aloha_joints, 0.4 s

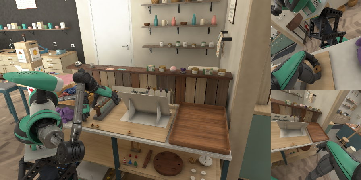R joints 93 73 -19 106 -81 115 -141, 361 -343 474, -1 26 -97, 100 0 -1, 96, tips 15 -12 123, 21 106 124, 4 106 125, -13 107 122, -28 104 102. L joints 1 62 2 112 100 -97 -91, 327 309 29, 0 0 -100, 41 91 0, 21, tips 15 -28 124, 24 -64 125, 7 -64 125, -10 -40 61, -21 -39 55. Torso joints 228. Base. Camera 145 -1214 924, 38 83 -40, 90 -44 -5
[0.022, 1.089, 0.035, 1.963, 1.741, -1.694, -1.585, 0.22, 0.015, -0.028, 0.124, 0.024, -0.064, 0.125, 0.007, -0.064, 0.125, -0.010, -0.040, 0.061, -0.021, -0.039, 0.055, 1.623, 1.283, -0.338, 1.851, -1.420, 2.011, -2.457, 1.00, 0.015, -0.012, 0.123, 0.021, 0.106, 0.124, 0.004, 0.106, 0.125, -0.013, 0.107, 0.122, -0.028, 0.104, 0.102, 0.228, 0.000, 0.000, 0.000]

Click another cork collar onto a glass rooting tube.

[0.021, 1.111, 0.090, 1.992, 1.785, -1.714, -1.533, 0.06, 0.015, -0.034, 0.123, 0.023, -0.060, 0.125, 0.006, -0.061, 0.124, -0.010, -0.041, 0.058, -0.021, -0.041, 0.053, 1.622, 1.283, -0.337, 1.851, -1.420, 2.011, -2.457, 1.00, 0.015, -0.012, 0.123, 0.021, 0.106, 0.124, 0.004, 0.106, 0.125, -0.013, 0.107, 0.122, -0.028, 0.104, 0.102, 0.228, 0.000, 0.000, 0.000]
